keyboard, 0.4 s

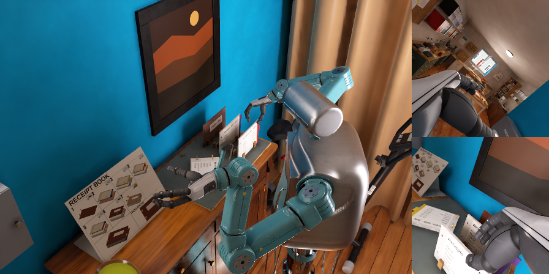R 206 1130 1681, -24 92 -30, -95 -17 25, 31, tips 15 23 125, 21 70 125, 4 70 125. L -133 728 793, -97 0 24, 24 0 97, 96, tips 15 12 123, 21 -106 124, 4 -106 125. Base. Camera 1339, -2 59 81, 100 3 0

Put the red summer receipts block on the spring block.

R> d14 f8 w40 k6 e15 l4 x1
